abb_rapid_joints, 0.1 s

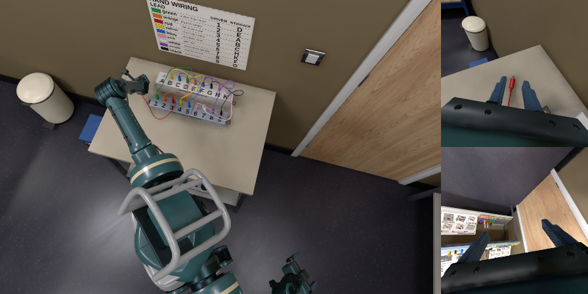R joints 79 88 -109 136 -160 49 -103, 410 -329 99, 71 0 -71, 0 100 0, 110. L joints 15 112 -80 88 49 -33 -51, 122 809 73, -10 69 -71, 99 17 3, 33. Torso joints 390. Base. Camera 95 -113 1344, 19 30 -93, 89 -46 3
T_ROB_R: MoveAbsJ [79.3,88.5,-108.9,136.3,-159.5,49.3,-103.3], vmax, fine, tool0;
T_ROB_R: g_MoveTo 110.0;
T_ROB_L: MoveAbsJ [14.6,112.0,-80.3,87.6,49.2,-33.5,-51.0], vmax, fine, tool0;
T_ROB_L: g_MoveTo 33.2;
Set_torso [390.4];
Set_base [0.0,0.0,0.0];

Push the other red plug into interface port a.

T_ROB_L: MoveAbsJ [14.1,111.6,-80.2,87.1,48.8,-33.5,-51.9], vmax, fine, tool0;
